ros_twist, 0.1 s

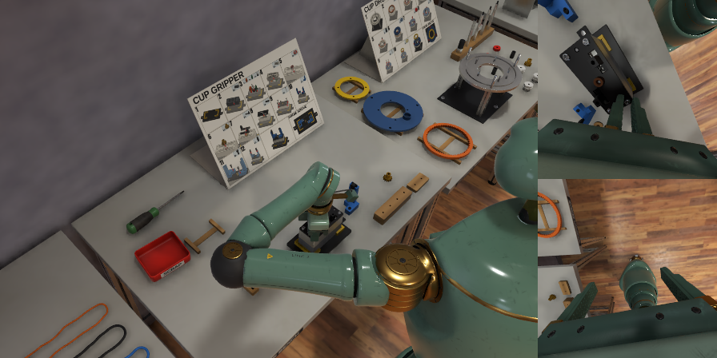R 330 -360 233, -1 0 -100, -77 -64 0, 110. L 356 298 99, 0 0 -100, -97 25 0, 14. Base. Camera -325 598 1184, 62 -17 -76, -26 -97 0

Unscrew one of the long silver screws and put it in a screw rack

right_twist: {linear: {x: 0.000, y: 0.000, z: 0.000}, angular: {x: 0.00, y: 0.00, z: 0.00}}
right_gripper: {position: 0.110}
left_twist: {linear: {x: -0.003, y: 0.001, z: 0.008}, angular: {x: -0.01, y: -0.01, z: -2.05}}
left_gripper: {position: 0.014}
cmd_vel: {linear: {x: 0.000, y: 0.000}, angular: {z: 0.00}}
